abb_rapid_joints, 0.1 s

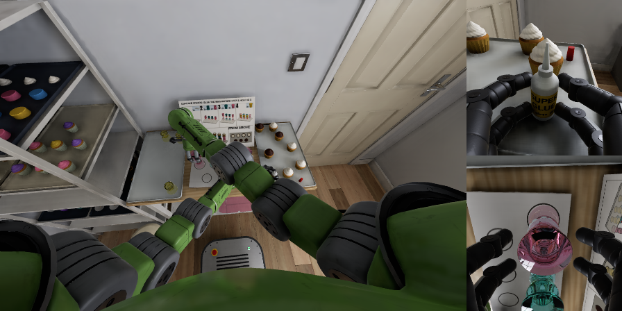R joints -36 49 22 16 31 -105 69, 576 147 129, 2 -3 -100, 100 0 2, 66, tips 19 -40 146, 18 41 146, -18 41 146, -18 -40 146. L joints -32 10 29 19 114 -56 -15, 458 -260 36, 13 -96 -25, -99 -14 0, 22, tips 19 19 146, 18 -19 147, -18 -20 146, -18 19 147. Torso joints 757. Base. Camera 104 -6 811, 54 -5 -84, -9 -100 0
T_ROB_R: MoveAbsJ [-35.7,49.3,21.9,15.8,31.2,-105.2,69.1], vmax, fine, tool0;
T_ROB_R: g_MoveTo 65.5;
T_ROB_R: Set_thumb [18.6,-40.5,146.4];
T_ROB_R: Set_index [18.4,41.1,146.0];
T_ROB_R: Set_middle [-18.4,41.0,146.3];
T_ROB_R: Set_ring [-18.4,-40.5,146.0];
T_ROB_L: MoveAbsJ [-32.4,10.1,29.4,18.8,114.0,-56.4,-15.2], vmax, fine, tool0;
T_ROB_L: g_MoveTo 22.3;
T_ROB_L: Set_thumb [18.6,19.4,145.9];
T_ROB_L: Set_index [18.4,-18.8,146.6];
T_ROB_L: Set_middle [-18.4,-19.9,146.1];
T_ROB_L: Set_ring [-18.4,18.8,146.6];
Set_torso [757.2];
Set_base [0.0,0.0,0.0];

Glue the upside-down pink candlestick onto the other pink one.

T_ROB_R: MoveAbsJ [-35.7,48.4,24.6,15.5,32.1,-107.2,70.0], vmax, fine, tool0;
T_ROB_R: Set_thumb [18.6,-40.7,146.4];
T_ROB_R: Set_index [18.4,40.8,146.1];
T_ROB_R: Set_middle [-18.4,40.8,146.3];
T_ROB_R: Set_ring [-18.4,-41.4,146.0];
T_ROB_L: g_MoveTo 7.4;
T_ROB_L: Set_thumb [18.0,15.4,144.8];
T_ROB_L: Set_index [18.4,-11.9,144.6];
T_ROB_L: Set_middle [-18.4,-14.8,145.0];
T_ROB_L: Set_ring [-18.4,12.7,145.3];
Set_base [0.1,0.0,0.0];
